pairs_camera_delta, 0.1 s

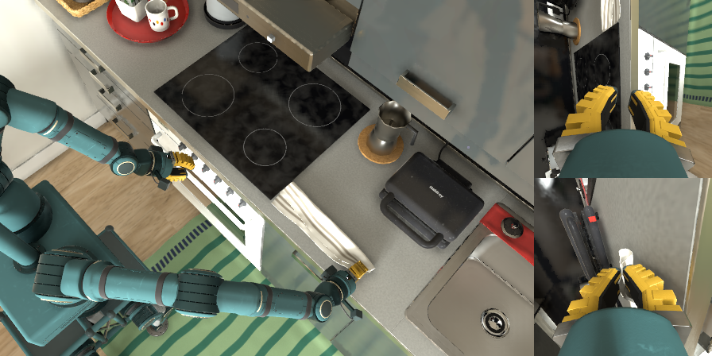R 258 260 1326, 69 -34 64, -33 64 70, 1. L -232 -27 1345, 72 12 69, -59 63 51, 19. Camera 2226, 3 -45 -89

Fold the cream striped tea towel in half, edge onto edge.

R: position x=+0 y=+0 z=+0 grip=+1 | L: position x=+0 y=+0 z=+0 grip=-2
